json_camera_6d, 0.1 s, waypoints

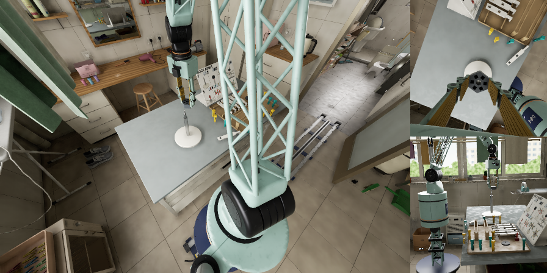R -103 -210 796, 0 62 79, 83 44 -35, 56. Base. Camera 1643, 0 -61 -79
{"arm": {"position": [-0.103, -0.210, 0.796], "rotation": [0.563, -0.650, 0.510, 0.827, 0.442, -0.349], "gripper": 0.056}, "base": [0.000, 0.000, 0.000]}

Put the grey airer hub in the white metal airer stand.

{"arm": {"position": [-0.117, -0.191, 0.782], "rotation": [0.491, -0.688, 0.535, 0.871, 0.387, -0.301], "gripper": 0.047}, "base": [0.000, -0.001, 0.000]}
